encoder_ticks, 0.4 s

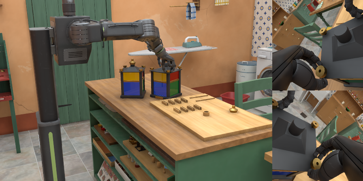R joints 92 7 -111 74 58 -61 82, 621 30 191, 0 -1 -100, 100 0 0, 28, tips 13 19 104, 20 60 105, 5 60 105, -9 35 53, -18 33 47. L joints 89 36 -106 67 94 -38 2, 671 198 191, -1 2 -100, -87 49 2, 29, tips 12 -19 104, 20 -60 106, 5 -60 105, -8 -34 53, -18 -32 48. Torso joints 862. Base. Camera -189 -1626 572, 33 91 -26, 94 -35 -3
3091,2130,790,2890,2709,1359,2981,28,13,19,104,20,60,105,5,60,105,-9,35,53,-18,33,47,3058,2459,842,2811,3118,1614,2066,29,12,-19,104,20,-60,106,5,-60,105,-8,-34,53,-18,-32,48,862,0,0,2048

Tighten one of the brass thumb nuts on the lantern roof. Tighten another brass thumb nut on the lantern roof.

3034,2224,883,2824,3078,1602,2068,28,13,18,104,20,59,105,5,60,105,-8,34,55,-18,33,49,3112,2380,753,2891,2731,1383,2984,29,13,-19,105,20,-60,106,5,-60,105,-8,-34,54,-18,-33,50,861,0,0,2048
